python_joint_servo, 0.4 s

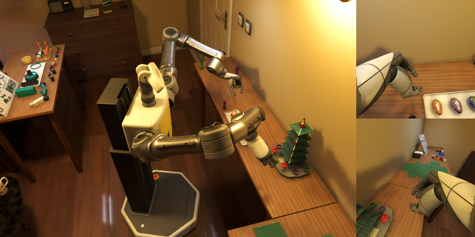R joints 119 49 -107 106 -105 82 -20, 637 -132 973, 46 18 -87, 36 -93 -1, 22, tips 15 31 134, 25 70 135, 6 69 135, -11 43 72. L joints 94 119 -104 126 -111 36 -94, 485 431 915, 29 -40 -87, -81 -58 0, 18, tips 15 -27 134, 16 -75 135, 7 -47 80, -11 -44 71. Torso joints 582. Base. Camera 424 -972 1995, -17 71 -68, 98 16 -8
right.servo_j([2.080, 0.852, -1.876, 1.852, -1.835, 1.433, -0.357])
right.gripper.move(0.022)
right.move_thumb(0.015, 0.031, 0.134)
right.move_index(0.025, 0.070, 0.135)
right.move_middle(0.006, 0.069, 0.135)
right.move_ring(-0.011, 0.043, 0.072)
left.servo_j([1.637, 2.073, -1.807, 2.198, -1.932, 0.625, -1.645])
left.gripper.move(0.018)
left.move_thumb(0.015, -0.027, 0.134)
left.move_index(0.016, -0.075, 0.135)
left.move_middle(0.007, -0.047, 0.080)
left.move_ring(-0.011, -0.044, 0.071)
torso.move(0.582)
base.move(0.000, 0.000, 0.000)

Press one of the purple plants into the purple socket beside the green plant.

right.servo_j([2.079, 0.851, -1.877, 1.850, -1.837, 1.432, -0.357])
right.move_thumb(0.016, 0.031, 0.134)
left.servo_j([1.557, 2.312, -1.979, 2.177, -1.575, 0.379, -2.284])
left.move_index(0.016, -0.075, 0.136)
